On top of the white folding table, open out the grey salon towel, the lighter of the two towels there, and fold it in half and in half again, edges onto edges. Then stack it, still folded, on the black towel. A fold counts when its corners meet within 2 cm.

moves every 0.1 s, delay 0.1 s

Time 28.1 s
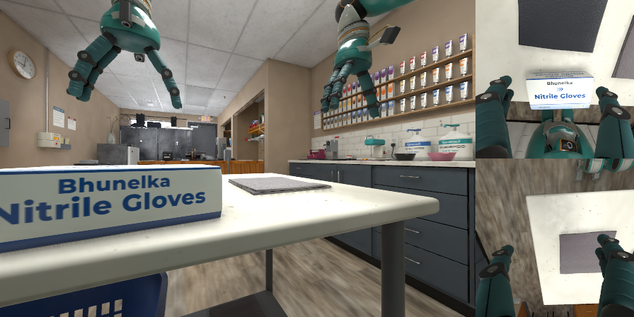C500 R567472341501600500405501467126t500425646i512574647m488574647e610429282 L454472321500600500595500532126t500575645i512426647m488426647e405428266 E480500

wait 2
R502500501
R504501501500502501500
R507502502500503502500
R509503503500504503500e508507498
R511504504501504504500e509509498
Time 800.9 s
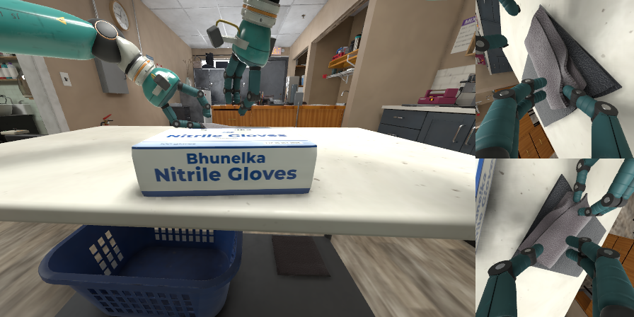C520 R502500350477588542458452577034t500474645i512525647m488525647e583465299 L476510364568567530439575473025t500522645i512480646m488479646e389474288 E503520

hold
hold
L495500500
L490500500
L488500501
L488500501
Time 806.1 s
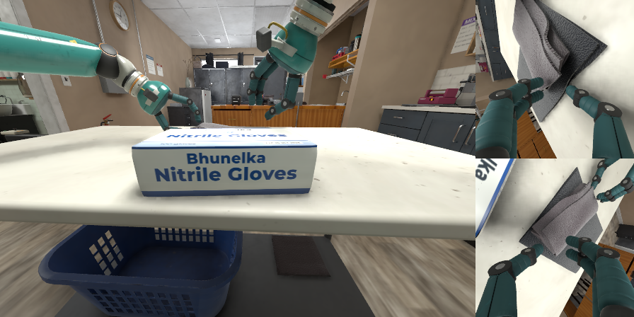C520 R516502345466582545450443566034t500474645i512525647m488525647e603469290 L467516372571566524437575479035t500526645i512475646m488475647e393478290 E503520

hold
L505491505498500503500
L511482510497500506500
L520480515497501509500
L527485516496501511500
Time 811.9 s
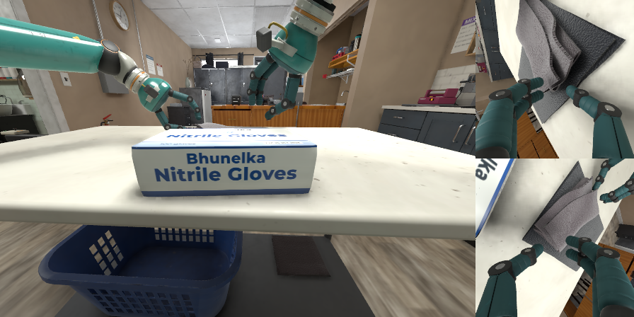C520 R516502345466582545450443566034t500474645i512525647m488525647e603469290 L467514374571567523437575479035t500527645i512475646m488475647e394477292 E503520

L500501500500500500500
hold
hold
L499498498
L499496495
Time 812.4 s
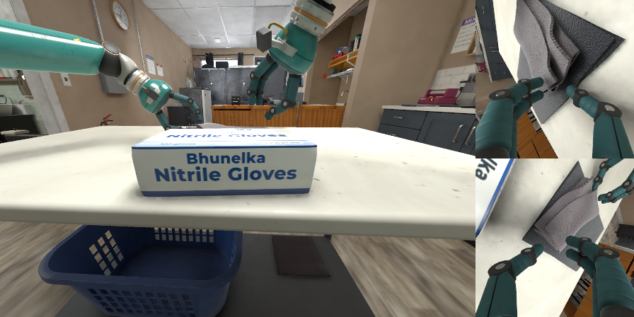C520 R516502345466582545450443566034t500474645i512525647m488525647e603469290 L467515373571567523436574479035t500527645i512475646m488475647e394478292 E503520

L499495493
L499495494
L500496495
L502497495
L504498496
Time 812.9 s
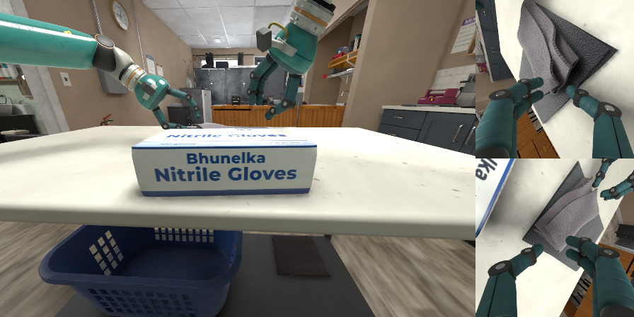C520 R516502345466582545450443566034t500474645i512525647m488525647e603469290 L467512370571567524436574479035t500527645i512475646m488475647e392476290 E503520

L505499498
L507499499
L508499500
L508499501
L507499502
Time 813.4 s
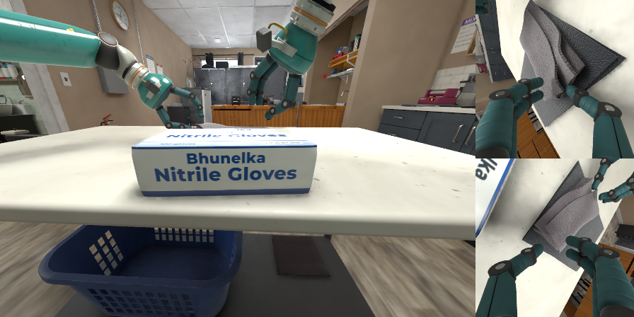C520 R516502345466582545450443566034t500474645i512525647m488525647e603469290 L470512370571567523436574479035t500527645i512475646m488475647e392476290 E503520

hold
L502500500
hold
L500500500
hold
L502498501
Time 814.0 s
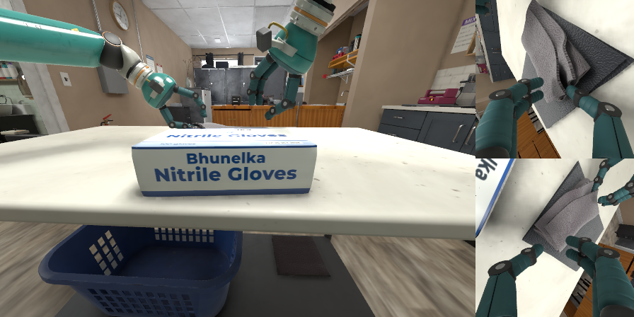C520 R516502345466582545450443566034t500474645i512525647m488525647e603469290 L472511370571567523436574479035t500527645i512475646m488475647e393476291 E503520

L504496501
L505495502
L505496502
L505496502
L505497502
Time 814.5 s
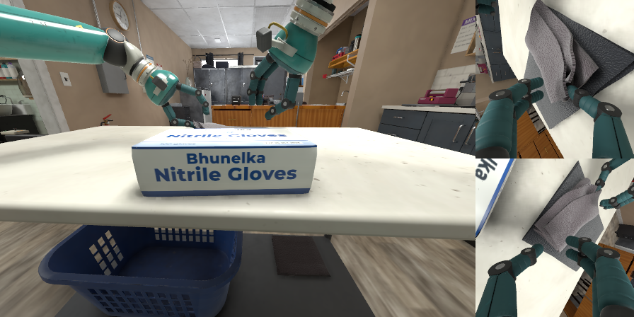C520 R516502345466582545450443566034t500474645i512525647m488525647e603469290 L474509371571567523436574479035t500527645i512475646m488475647e395475292 E503520

L506497503
L506497503
hold
hold
hold
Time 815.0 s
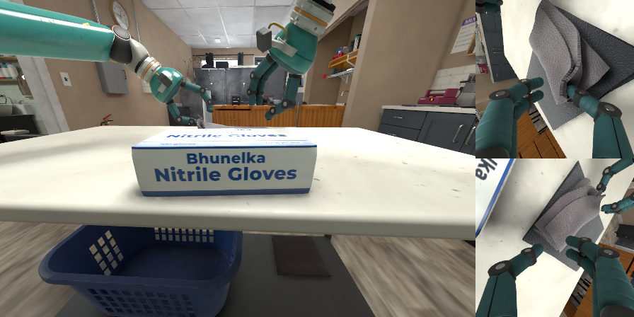C520 R516502345466582545450443566034t500474645i512525647m488525647e603469290 L476508372571567523436574479035t500527645i512475646m488475647e397475294 E503520

L499501500t500495500i500504500m500505500
L499502499
L499502499i500504500m500505500
L498502500t500495500i500504500m500505500
L498502500i500504500m500505500
L498502499t500495500i500504500m500505500
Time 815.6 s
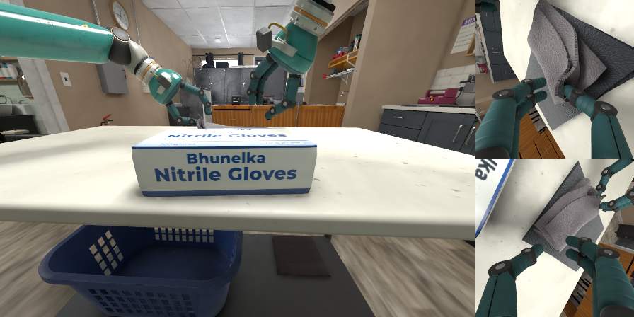C520 R516502345466582545450443566034t500474645i512525647m488525647e603469290 L475509372571567523436574479023t500520645i512480646m488481647e396475293 E503520

Lt500495500i500504500m500505500
L498502499i500504500m500505500
Lt500495500i500504500m500505500
L498502500t500496500i500504500m500505500
L499502500t500495500i500504500m500505500
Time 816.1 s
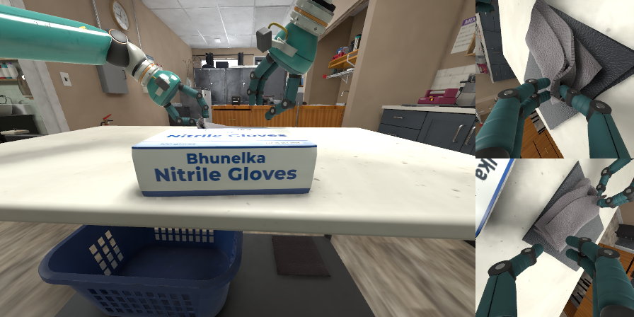C520 R516502345466582545450443566034t500474645i512525647m488525647e603469290 L475510371571567524437574479010t500513645i512486646m488488647e396475293 E503520

L498503499499500500500t500495500i500504500m500505500
Lt500495500i500504500m500505500
L498502500t500495500i500504500m500505500
L499501500t500495500i500505500m500506500
Lt500494500i500505500m500507499
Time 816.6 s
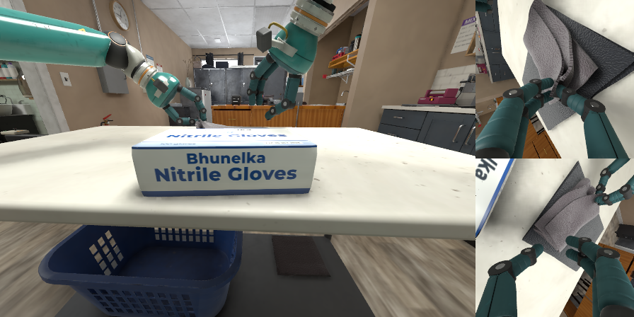C520 R516502345466582545450443566034t500474645i512525647m488525647e603469290 L474511371571567523437574479000t500508646i512491647m488493648e395476293 E503520

Lt500493499i500505500
Lt500498498i500506499
Lt500499498i500507499m500504498
Lt500493497i500504498m500507497
L500500499t500487495i500506497m500509496
L497500498t500482493i500509495m500513494
L494499496t500482492i500511495
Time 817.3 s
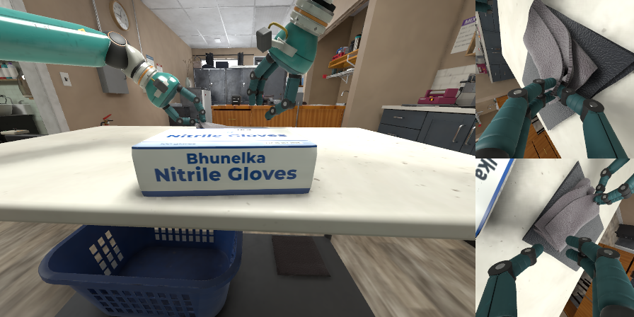C520 R516502345466582545450443566034t500474645i512525647m488525647e603469290 L474511371571567523437574479000t500507647i512494647m488495648e395476292 E503520

L493498495
L493498495
L493499495
L494499495
L494499495501500499500
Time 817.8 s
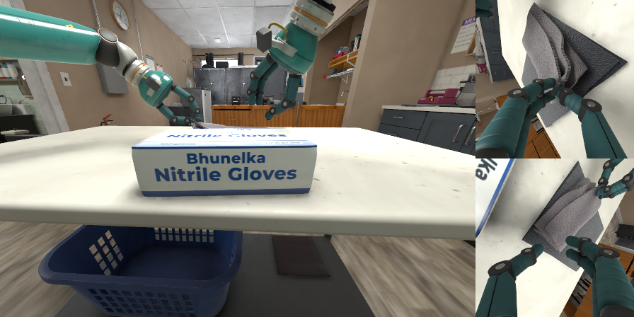C520 R516502345466582545450443566034t500474645i512525647m488525647e603469290 L470510368571567523437574479000t500505646i512494647m488495648e392475290 E503520

L494499496
L496499497500501500500
hold
hold
hold
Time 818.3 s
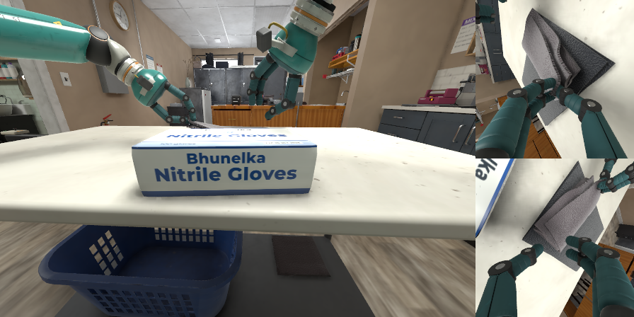C520 R516502345466582545450443566034t500474645i512525647m488525647e603469290 L468510367571566523437575480000t500505646i512494647m488495648e389475288 E503520

hold
L502497501
L505493502
L506492502500499500500
L506492502
L506493502
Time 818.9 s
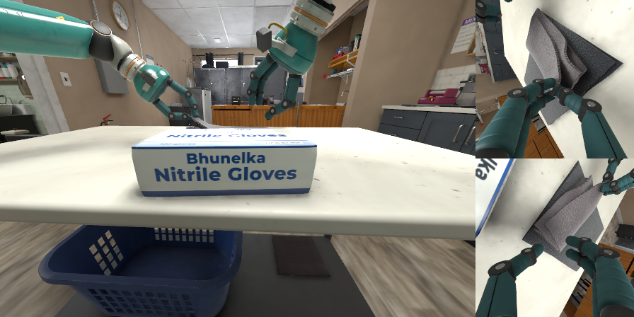C520 R516502345466582545450443566034t500474645i512525647m488525647e603469290 L470507367571566524437575479000t500505646i512494647m488496648e390474289 E503520

L507494501
L508495499
L509496499
L509497498
L509498498
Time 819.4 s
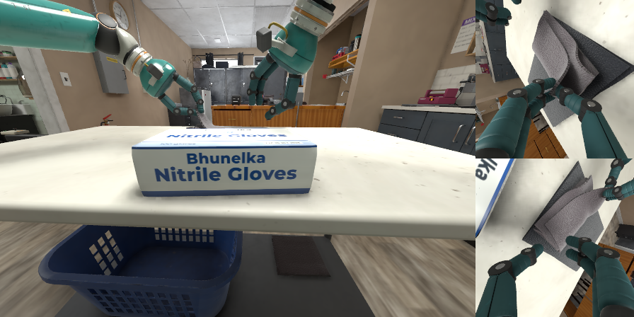C520 R516502345466582545450443566034t500474645i512525647m488525647e603469290 L474504367571566524437575479000t500505646i512494647m488496648e392473291 E503520

L509498497
L509498497
L505499498
hold
hold
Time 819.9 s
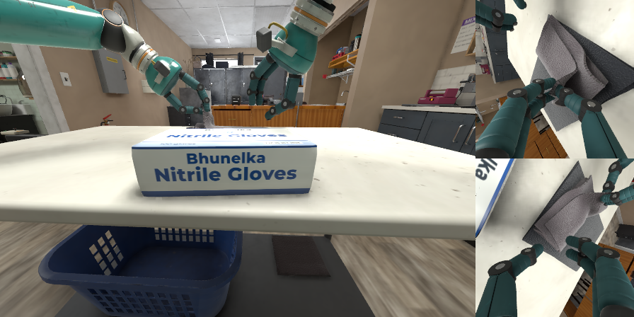C520 R516502345466582545450443566034t500474645i512525647m488525647e603469290 L478503366571566524437575479000t500505646i512494647m488496648e393472291 E503520

L500500500
hold
R496501501501502500500t500502500i500498500m500498500 L500500501
R489502503502507501500t500506499i500495499m500495499 L498500502
R481504504503511501500t500502500i500498500m500498500 L496499503499501501500
R474506505504514502500t500507498i500494499m500494499 L494499503499502501500
R471507506505517502500t500499500i500501500m500501500 L495499503500502500500
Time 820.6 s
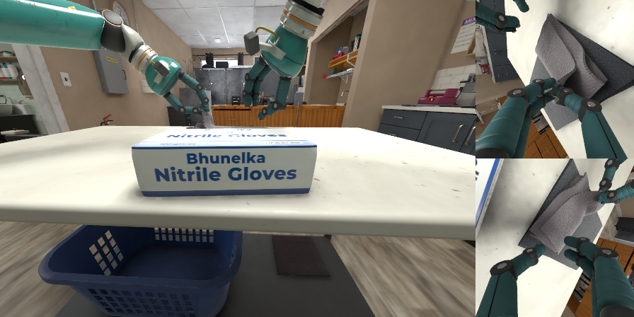C520 R512503347469581550457441568028t500477645i512522646m488522646e598470293 L477503367571567523436574479000t500505646i512494647m488496648e394472292 E503520

R471507506505517502500 L495499504
R470507505505517502500 L494499504500501500500
R471507505505517501500t500498501 L494499504500502500500
R473507505505516501500 L495499503
R478506504504513501500 L496499503500501500500
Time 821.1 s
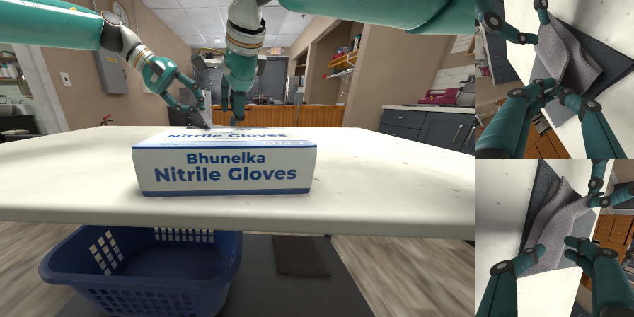C520 R496506350485575564481434573029t500476645i512523646m488523646e578473300 L474503369571567520436574481000t500505646i512494647m488496648e394472292 E503520

R483504503503510501500 L497499502
R488503502502507501500 L498499502
R493501501501504501500
R497500501
L500500500
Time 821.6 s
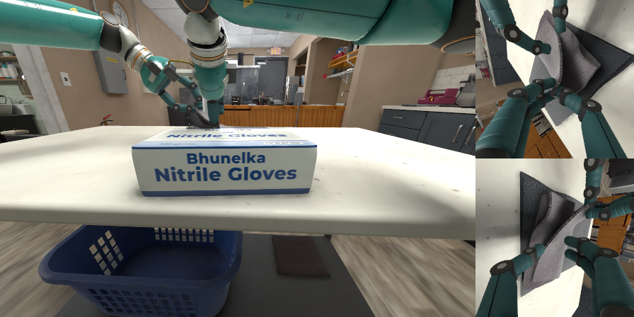C520 R488508352495571570495430571030t500476646i512523646m488523646e564474302 L472502370572567520436574482000t500505646i512494647m488496648e395472293 E503520

hold
hold
R498503503
R496505507499500499500
R495506509498500499500
R495504510498500500500
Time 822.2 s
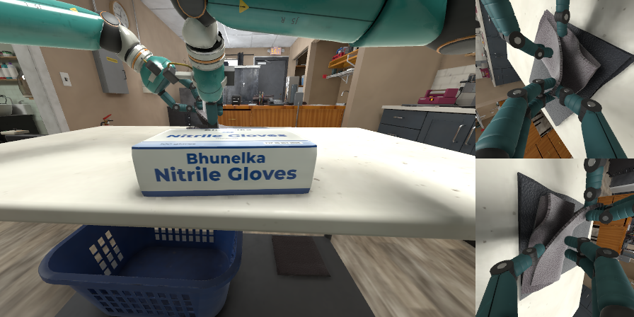C520 R487509354495572569495430572030t500476646i512523646m488523646e563475302 L472502370571567520435574482000t500505646i512494647m488495648e395472293 E503520

R497504510498500500500
R498503511e495503500
R499502511e496503500
R500501511e497501500
R501500512
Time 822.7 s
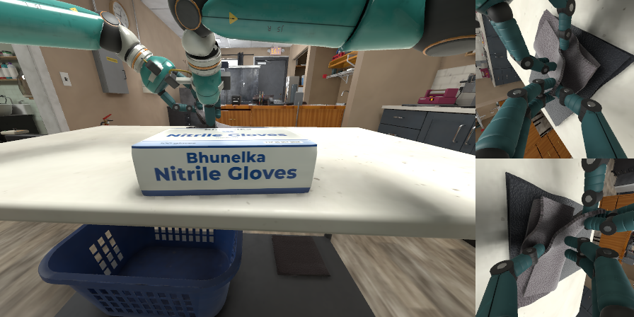C520 R486511360496574567495433574030t500476646i512523646m488523646e560475302 L472502370571567520435574481000t500505646i512494647m488495648e395472293 E503520

R501501511
R500500507
R500500502
hold
hold
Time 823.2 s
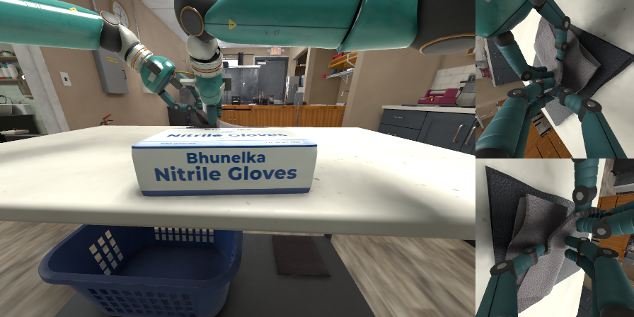C520 R486511364496574568495432573030t500476646i512523646m488523646e559475302 L472502370571567520436574482000t500505646i512494647m488496648e395472293 E503520

hold
R503498490t500498500i500502500m500502500
R507496480500499500500 L500501499
R511494476499493500500 L501502497500501500500
R515493477497488499500 L501503497
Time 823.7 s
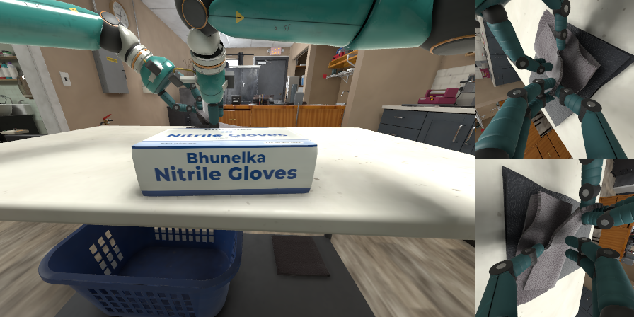C520 R485512358494574567493432573033t500474646i512524646m488524646e560477302 L470505369571567520436574481000t500505646i512494647m488496648e393474292 E503520

R518492482496484499500 L502504496
R519492487496483499500 L502504495
R521493491497482499500 L502504495
R522495493497482499500 L503504496
R523499495497482499500 L503504497
